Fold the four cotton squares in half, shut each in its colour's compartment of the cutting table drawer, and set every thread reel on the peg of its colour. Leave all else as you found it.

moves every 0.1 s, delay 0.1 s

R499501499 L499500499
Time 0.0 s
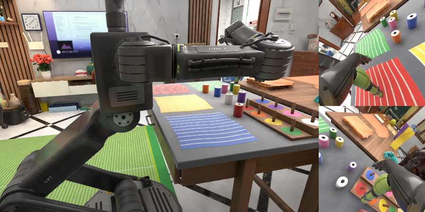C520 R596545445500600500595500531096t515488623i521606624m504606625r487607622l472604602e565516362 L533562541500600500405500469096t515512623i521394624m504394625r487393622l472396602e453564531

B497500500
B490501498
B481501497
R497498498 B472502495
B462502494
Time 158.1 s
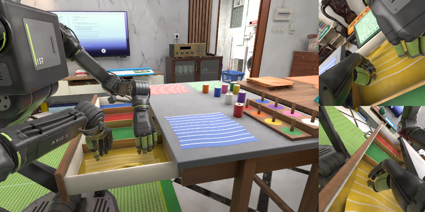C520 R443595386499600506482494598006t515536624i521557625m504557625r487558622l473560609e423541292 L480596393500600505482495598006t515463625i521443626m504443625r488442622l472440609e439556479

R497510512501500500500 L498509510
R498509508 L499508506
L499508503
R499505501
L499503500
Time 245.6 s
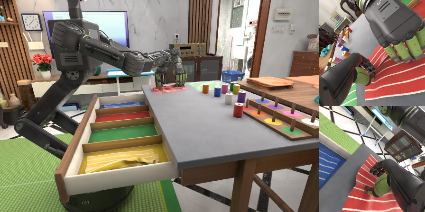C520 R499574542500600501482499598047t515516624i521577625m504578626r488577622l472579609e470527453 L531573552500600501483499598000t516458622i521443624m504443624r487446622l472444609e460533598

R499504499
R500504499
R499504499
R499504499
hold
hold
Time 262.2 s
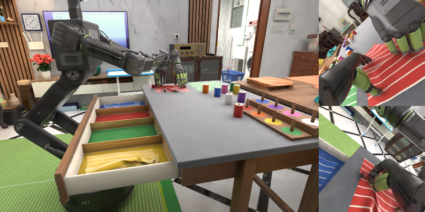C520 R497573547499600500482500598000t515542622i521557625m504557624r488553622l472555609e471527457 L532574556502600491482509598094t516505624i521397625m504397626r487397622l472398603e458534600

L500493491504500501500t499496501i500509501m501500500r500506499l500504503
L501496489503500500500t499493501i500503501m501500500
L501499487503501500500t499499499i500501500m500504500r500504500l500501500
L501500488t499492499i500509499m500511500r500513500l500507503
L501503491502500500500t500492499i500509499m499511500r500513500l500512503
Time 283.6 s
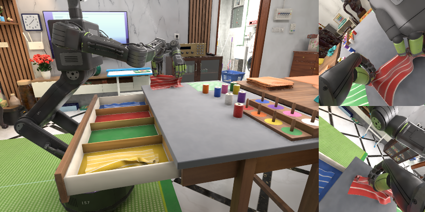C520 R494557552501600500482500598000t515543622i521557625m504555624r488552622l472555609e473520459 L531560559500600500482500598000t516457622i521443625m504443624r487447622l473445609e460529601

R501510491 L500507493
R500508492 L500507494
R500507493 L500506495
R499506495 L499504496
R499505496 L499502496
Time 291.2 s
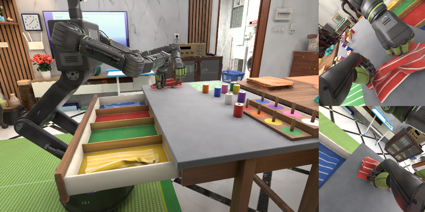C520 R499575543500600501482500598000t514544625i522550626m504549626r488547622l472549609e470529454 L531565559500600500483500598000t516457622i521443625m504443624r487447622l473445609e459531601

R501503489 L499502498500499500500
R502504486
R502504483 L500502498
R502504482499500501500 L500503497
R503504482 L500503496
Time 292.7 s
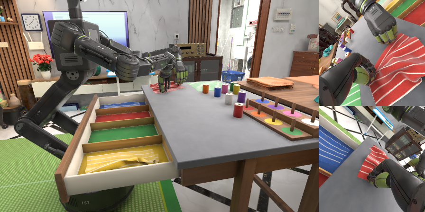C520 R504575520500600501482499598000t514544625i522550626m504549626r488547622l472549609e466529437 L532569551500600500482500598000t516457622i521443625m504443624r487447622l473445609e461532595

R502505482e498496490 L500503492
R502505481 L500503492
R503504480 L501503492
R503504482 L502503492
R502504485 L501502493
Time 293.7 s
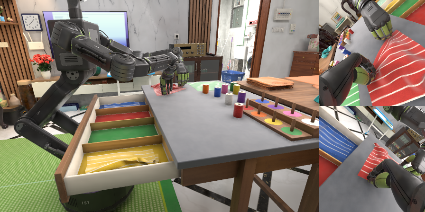C520 R506575508500600501482499598000t514544625i522550626m504549626r488547622l472549609e463528430 L533571544500600500482500598000t516457622i521443625m504443624r487447622l473445609e462533591

hold
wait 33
R498501498 L500500499
R498498499t502510496i498493497m500497498r500502500l500502500
R497492502t501499499i499502500m500505500r500508500l499507501 L500499500
R496488506t501496500i500503500m500507500l500507500
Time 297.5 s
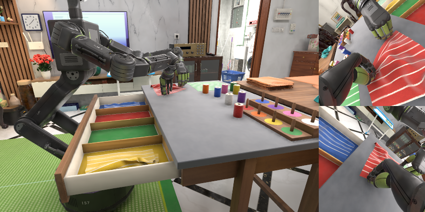C520 R506573507499600500482500598000t515543624i522552626m504549625r488549622l472551609e463527429 L534571544500600500482500598000t516457622i521443625m504443624r487447622l473445609e462532591

R495489511t500488500i500511500m500513500r500515501l500514500 L501500501499500499500
R494491516t500494500i500504500m500505500r500505500l501506500 L502500500
R494495519t500490500i499510500m500509500r500509500l500509500 L502501500
R494498519t500496500i499504500m500504500r500503499l500504500 L502501500
R493500520t500493500i499507500m500507500r500506500l500507500 L503501499
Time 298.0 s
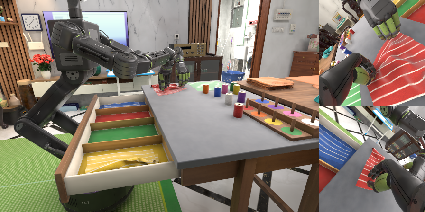C520 R503569516499600500482500598015t515532624i521562626m504562625r488563622l472564609e466526434 L535571545501600500482501598000t516457622i521443625m504443624r487447622l473445609e463532590

R493501521i500504500l500504500 L503500499
R492500520t500495500i500505500m500504500r500504500l500505500 L503500499
R492499520t500496500i500504500m500504500r500504500l500504500e506496512 L504501500
R492500521 L503501500
R493502521t500497500r500503500l500502500 L502501499
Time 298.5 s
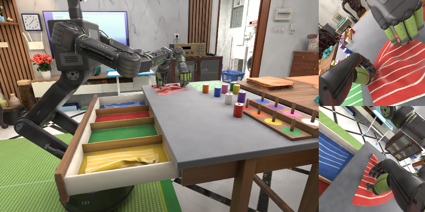C520 R499569527499600500482500598028t515526624i521568626m504568625r488569622l472571609e468526441 L537571544501600500482501598000t516457622i521443625m504443624r487447622l473445609e464530588

R495505517 L503501499
R497507512 L503501499
R498507507 L502500498
R498506504 L501500499
R499503502
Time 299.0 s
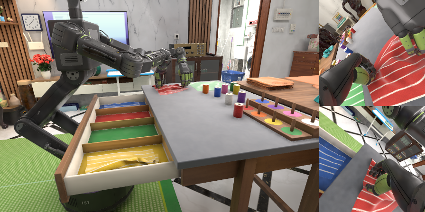C520 R498572534499600500482500598030t514524624i521569626m504569625r488570622l472572609e469527446 L539571544501600500482501598000t516457622i521443625m504443624r487447622l473445609e466528586

hold
hold
R499501499
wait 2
R500499499
R501497499
R502495499501500500500
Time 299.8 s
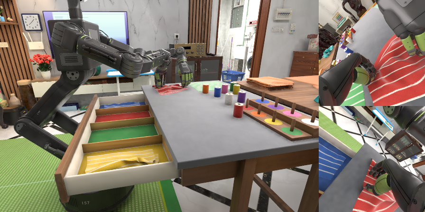C520 R498571534499600500482500598030t514524624i521569626m504569625r488570622l472572609e469527446 L539571544501600500482501598000t516457622i521443625m504443624r487447622l473445609e466528586

R504494499
R507495499
R509497500
R509502500500500499500
R508508500
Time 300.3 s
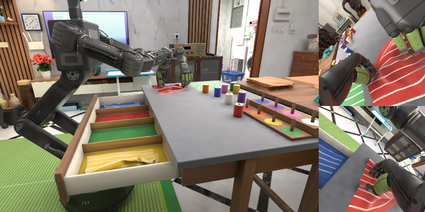C520 R502569534499600501482499598030t514524624i521569626m504569625r488570622l472572609e470526447 L539571544501600500482501598000t516457622i521443625m504443624r487447622l473445609e466528586

R504510499
R501509499
R500507499 L499500499
R499505500
hold
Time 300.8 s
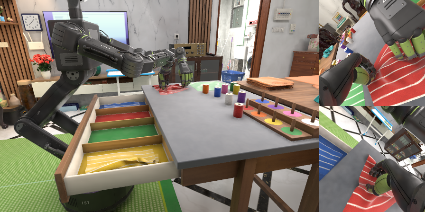C520 R504573533500600501482499598030t514524624i521569626m504569625r488570622l472572609e469528448 L539571544501600500482501598000t516457622i521443625m504443624r487447622l473445609e466528586

R499502499
Rt501500500
hold
hold
hold
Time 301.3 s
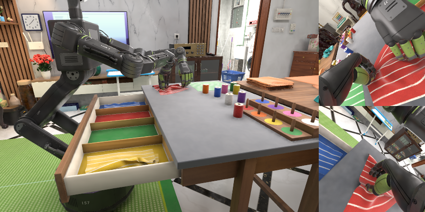C520 R504573533500600501482499598030t515525624i521569626m504569625r488570622l472572609e469528448 L539571544501600500482501598000t516457622i521443625m504443624r487447622l473445609e466528586

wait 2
R499502500
R499503500
R499504500
R499504500
R499503500
R499503500
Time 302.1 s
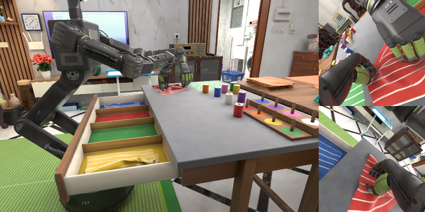C520 R504575533500600501482499598030t515524624i521569626m504569625r488570622l472572609e469529448 L539571544501600500482501598000t516457622i521443625m504443624r487447622l473445609e466528586

R499504500
Ri500501499
Rt500501500
R499504499
Rt499501500i500501500
hold
Rt500503500i500498501m500498500r500497500l500498500
R499504500t500505499i500499500r500494500l500495500
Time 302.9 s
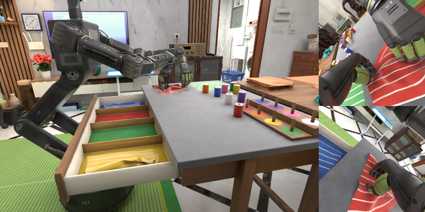C520 R504575533500600500482500598030t515524624i521569625m504569625r488570622l472571609e469529449 L539571544501600500482501598000t516457622i521443625m504443624r487447622l473445609e466528586

R499504501t501510498i500497499m500497499
Rt501514497i500494499m500496499r500496500l500496500
R498503502i500495499
R498503503r500499500
R498503503t500507498i500497499m500497499r500498500l500497500
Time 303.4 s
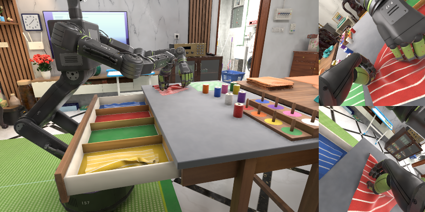C520 R504575534500600500482500598013t516536622i521563624m504563624r488564622l472566609e469529449 L539571544501600500482501598000t516457622i521443625m504443624r487447622l473445609e466528586

Rt500505499r500497500
R498503502 L499501500
Ri500498500m500499500
R498503502t501504499m500499500r500499500l501499500
R498503502t501505499r500499500
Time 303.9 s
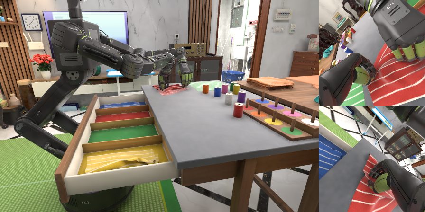C520 R504575535500600501482499598007t516538622i521560623m504561624r488561622l472563609e469529450 L539571544501600500482501598000t516457622i521443625m504443624r487447622l473445609e466528586

Ri500499500m500499500r500498500l500498500
R499503501m500499501l500498500
R499503500t500502500m500499501r500498500l500498500
Ri500500501
R499504499t500502500m500499501l500499500
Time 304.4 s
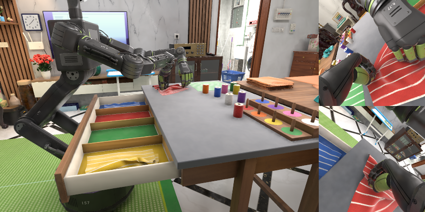C520 R504575536500600501482499598001t516542621i520557623m504559623r488558622l473560609e469529450 L539571544501600500482501598000t516457622i521443625m504443624r487447622l473445609e466528586

Rt500502500i500499501r500498500l500498500
Rt500502499m500499500
Rt500503499i500499500m500499500r500498500l500498500
R499504498m500498500r500498500l500498500
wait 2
R499503498i500499500
R499501498
R499499498
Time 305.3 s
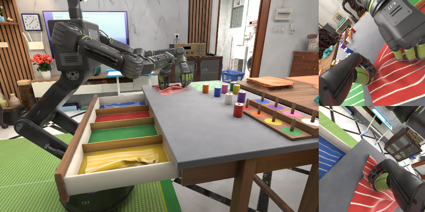C520 R504575536500600501482499598000t516544621i520556624m504556624r488555622l472557609e469529450 L539571544501600500482501598000t516457622i521443625m504443624r487447622l473445609e466528586

R499497498
R499495497501500500500t500498501i500501501m500502501r500502500l500502500
R500495496502500500500t499490502i500506501m500507501r500507500l500507500
R500499496502500501500t499481503i501512501m500513501r500512500l500513500
R499502498502500501500t499482503i501512501r500509500
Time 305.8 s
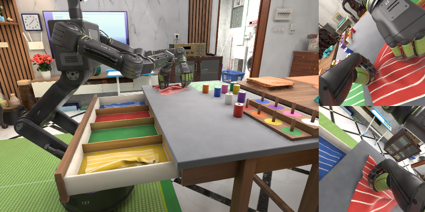C520 R504573534499600503482497598011t515536623i521561625m504562625r488561622l472563609e469529448 L539571544501600500482501598000t516457622i521443625m504443624r487447622l473445609e466528586

R500503499r500509500l500508500
R500503500l500504500
hold
hold
hold
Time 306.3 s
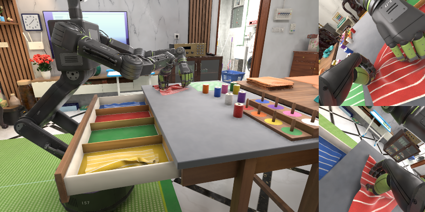C520 R504575534499600504482496598030t515525624i521570625m504569625r488570622l472572609e468530448 L539571544501600500482501598000t516457622i521443625m504443624r487447622l473445609e466528586

hold
hold
R499502499t501500500
R499504499
R499505499
R499506500t501499500
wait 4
R498505499
hold
hold
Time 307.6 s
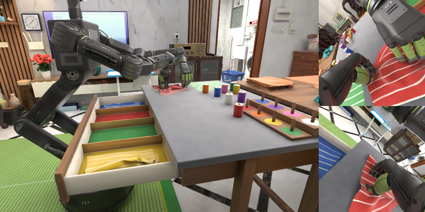C520 R504575534499600504482496598030t515524624i521570625m504569625r488570622l472572609e468530449 L539571544501600500482501598000t516457622i521443625m504443624r487447622l473445609e466528586

hold
R499505500500500500500
R499505500499500500500
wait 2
R498504499
Rt500499501
Rt500499501
hold
Rt500501500i500499500r500495500l500496500
R499505500500500500500t500506499i499497500m500499500r500494500l500494500
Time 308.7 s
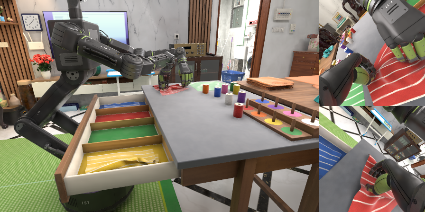C520 R504575534500600502482498598030t515524625i521570625m504569625r488570622l472572609e469529449 L539571544501600500482501598000t516457622i521443625m504443624r487447622l473445609e466528586

Rt501511498i499494499m500498500r500494500
R498505501t501514496i499493498m500497499
Rt501514496m500497499r500498500l500498500
R499501500500500500500t500501500i500501501m500501501r500498500l500498500
Rt500501501i500501501m500500501
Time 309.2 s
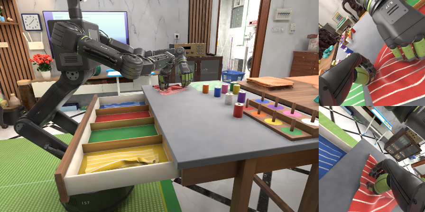C520 R504575534500600502482498598015t516534622i520562624m504566624r488563622l472566609e469529449 L539571544501600500482501598000t516457622i521443625m504443624r487447622l473445609e466528586

Rt500503500i500498500m500499500
R499500500t501509498i500494499m500496499r500498500l500498500
Rt501509498i500494499m500496499r500498500l500497500
Rt500503500i500497500r500498500
Rt499498501m500499500r500498500l501497500
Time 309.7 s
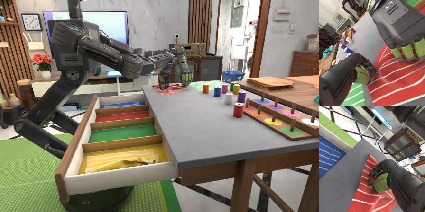C520 R504575534500600502482498598006t517540622i520558624m504563624r488560622l472562609e469529449 L539571544501600500482501598000t516457622i521443625m504443624r487447622l473445609e466528586

Rt499496502i500501501r500497500
Rt499496501m500499501l500498500
hold
R499502500502500500500t500497500i501502500m500500501r500501500l500501500
R499504500t500497501m500499500r500503500l500503500
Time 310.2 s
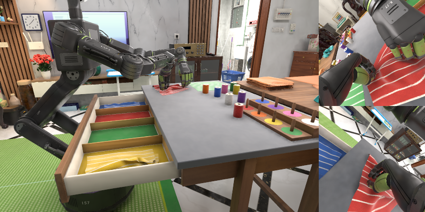C520 R504575534500600503482497598010t515536623i521559625m504562625r488557622l472560609e469530449 L539571544501600500482501598000t516457622i521443625m504443624r487447622l473445609e466528586

R499505500501500500500t500497501r500504500l500504500
R499506501t499496501
Rt499496501r500502500
hold
Rt499496501
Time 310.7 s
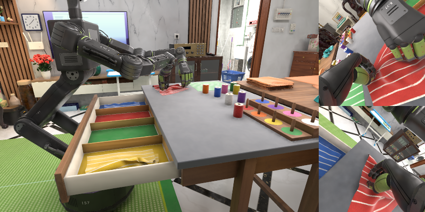C520 R504575535500600504482496598013t516534624i521561625m504561625r488562622l472563609e468530449 L539571544501600500482501598000t516457622i521443625m504443624r487447622l473445609e466528586

hold
R498506499
R497505499t500502500i500499500m500499500r500495500l500495500
R495505499t500507498i499497499m500498499
R493505498t501511497i499495499m500497499
R492505499t502509497
R492504500t502496502i500503501m500502501r500502500l500502500
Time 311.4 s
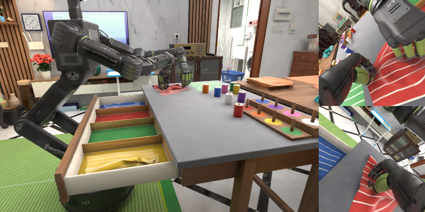C520 R503575534500600504482497598005t513538622i520557624m504559624r488557622l472559609e468530448 L539571544501600500482501598000t516457622i521443625m504443624r487447622l473445609e466528586

R493503500t502490503r500505500l501505500
R493504499t500490503i501507502
R493505498t501491503i501505502m500502501
R493505497t502491502i501504501l500501500
R492506498t503491502i501504501
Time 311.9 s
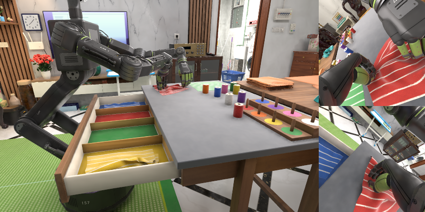C520 R500575535500600504482496598010t512537623i521561625m504561625r488562622l473563609e467531446 L539571544501600500482501598000t516457622i521443625m504443624r487447622l473445609e466528586

R492506498t504491502
R492506497t506491503
Rt507491503
hold
R497506497t509492502i500498500
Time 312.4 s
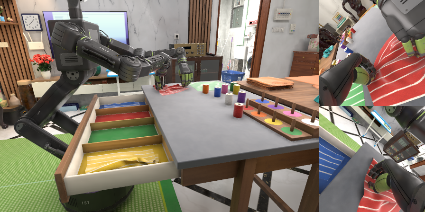C520 R498575535501600504482496598015t511533624i522564626m504562626r488562622l473564609e467531445 L539571544501600499482501598000t516457622i521443625m504443624r487447622l473445609e466528586

Rt510492502
Rt510492502
Rt510492502
Ri499499499
Rt510492501
hold
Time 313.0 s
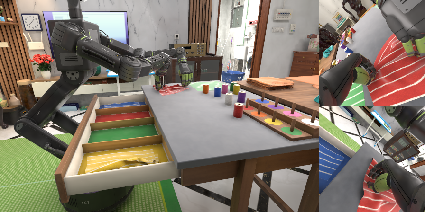C520 R498575535501600504482496598015t514532625i521561625m504562626r488562622l473564609e467531445 L539571544501600499482501598000t516457622i521443625m504443624r487447622l473445609e466528586

Rt509493501
hold
Ri500501500r500501500l500501500
R497505498
R497504498499500501500t507492501i500502500m500502499r500502500l500502500
R499501497498500501500
R501499497497500501500t505490501i500504501m500504500r500504500l500504500
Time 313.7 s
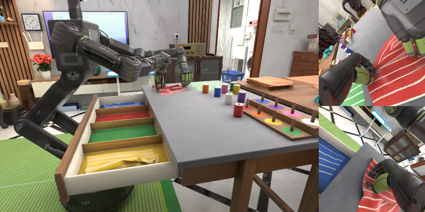C520 R498575534500600502482498598021t520527625i521563625m504563625r488564622l473565609e467531446 L539571544501600500482501598000t516457622i521443625m504443624r487447622l473445609e466528586

R504497497498500501500t501492500
R506496497t495498499i500506500m500505500r500505500l500506500
R508498497t493502499i500504500m500504500
R509500497r500503500
R506503498t497503500
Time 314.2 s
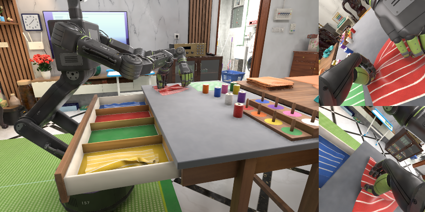C520 R502573533499600501482499598031t516523624i521569626m504569625r488569622l473572609e468529447 L539571544501600500482501598000t516457622i521443625m504443624r487447622l473445609e466528586

R503505499
R501506500
R499505500
hold
R499504499
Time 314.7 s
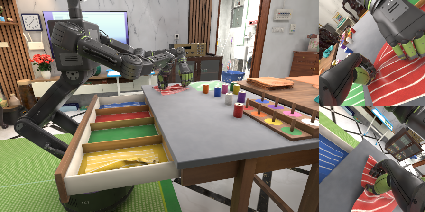C520 R503575533499600501482499598030t515524625i521569626m504569625r488570622l472572609e468530448 L539571544501600500482501598000t516457622i521443625m504443624r487447622l473445609e466528586

hold
Rt499500500
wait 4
R499505500
hold
Ri501500499
hold
hold
Rt498501499i500501500
hold
Ri499500501
R499504499t499503500i499500500m500499500r500495500l500495500
Rt500508499i499498500m500498500
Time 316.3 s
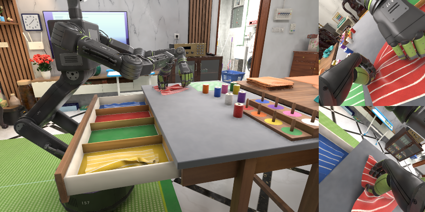C520 R503575533499600501482499598031t515524624i521569625m504569625r488569622l472571610e468530448 L539571544501600500482501598000t516457622i521443625m504443624r487447622l473445609e466528586

R499504499499500500500t501513498i500495499m500497499
R499505500498500500500m500497499
R499505500498500500500t500508498r500498500l500498500
Rt499500500i500499500m500498500r500498500l500498500
Rt499497501r500497500l500497500
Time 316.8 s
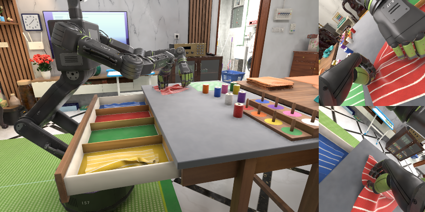C520 R503575533499600499482501598016t516535622i521566624m504566624r488564622l472566610e469529449 L539571544501600499482501598000t516457622i521443625m504443624r487447622l473445609e466528586

Rt500496502
R499505497t500496501i500500501m500500501r500501500l500501500
Rt500495502m500501501r500504500l500504500
R499506496t500495501
Rt500498501i500498501m500499501r500501500l500501500
R499506495t500503500i500498500m500499500r500496500l500496500
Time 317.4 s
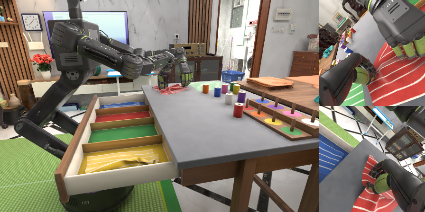C520 R503575533499600499482500598022t515530624i521566625m504566625r488566622l472568610e469529449 L539571544501600500482501598000t516457622i521443625m504443624r487447622l473445609e466528586

R500506494t501509498i500495499m500497499r500495500l500495500
Rt501514496i500492497m500495498r500495500l500495500
R499506495i500491498
R499506494t500506498
R500505494
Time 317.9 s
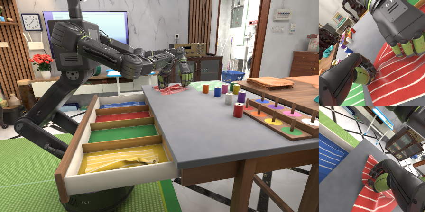C520 R503575532499600500482500598006t516542621i521565625m504561624r488560622l472562610e468529448 L539571544501600499482501598000t516457622i521443625m504443624r487447622l473445609e466528586

R500506494r500499500
R500506494t500501500i500493498m500499500l500499500
R500506494
R500506494
R500506494i500493498r500499500
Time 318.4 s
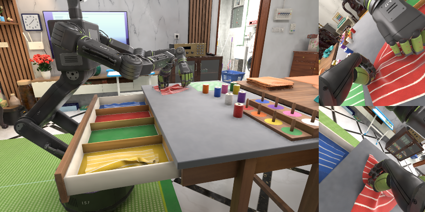C520 R503575531499600500482500598004t516544621i521564625m504560624r488559622l472561610e468529447 L539571544501600499482501598000t516457622i521443625m504443624r487447622l473445609e466528586

R500506493
Rt500501500
R499506494
Rm500499500l500499500
hold
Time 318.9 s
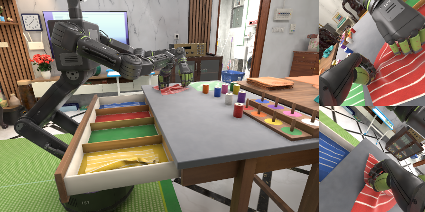C520 R504575530499600500482500598003t516544621i521563625m504560624r488558622l472561610e468530446 L539571544501600499482501598000t516457622i521443625m504443624r487447622l473445609e466528586

hold
Ri499493499
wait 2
Rt500501500m500499500r500499500l501499500
Ri500493498
hold
R500505496t500501500r500499500
R499503496i500493498
R499500497499500499500
R499497498i500495499m500499500r500499500l500499500
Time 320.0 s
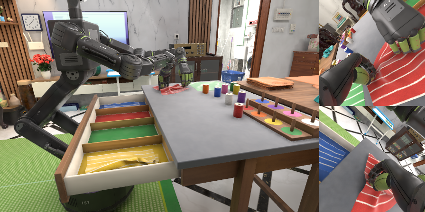C520 R503575530499600499482501598000t516546621i521559624m504558624r488557622l473559609e468529446 L539571544501600499482501598000t516457622i521443625m504443624r487447622l473445609e466528586

R498494499t500501500
R498494498500501499500
R499497494t500502499i500497499m500499500r500499500l500499500
R499502500500500500500t499492503i500500501m500499501r500501500l500501500
Rt499495502i500502501m500502501r500500499l500500499
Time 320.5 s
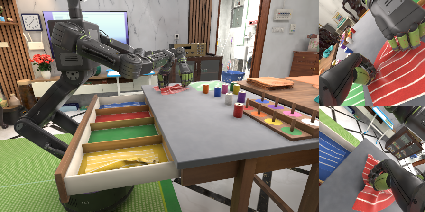C520 R503573528500600499483501599000t516545621i521556624m504557624r488555622l473558609e468529445 L539571544501600500482501598000t516457622i521443625m504443624r487447622l473445609e466528586

Rt500501500i499500500m500501500r500499500
Rt501509497i499497499m500499499l500498500
hold
Ri500497499m500498500
Rt499491503i501502501m500502502r500502500l500501500
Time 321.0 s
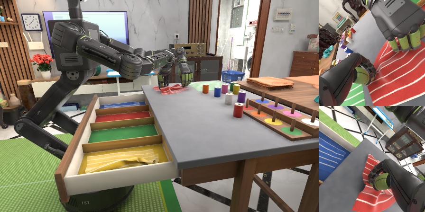C520 R503573529500600499482501598000t516546621i520557624m504557624r488555622l473556609e468529445 L539571544501600500482501598000t516457622i521443625m504443624r487447622l473445609e466528586

Rt500494502m500502501r500499500l499500500
R499501500t501500500i500498500m500501500r500502500l500503500
R499502500t500499500i500501500r500498500l500498500
R499503500t500504499i500498499m500498500
R499504500t500507498i500497499m500497500
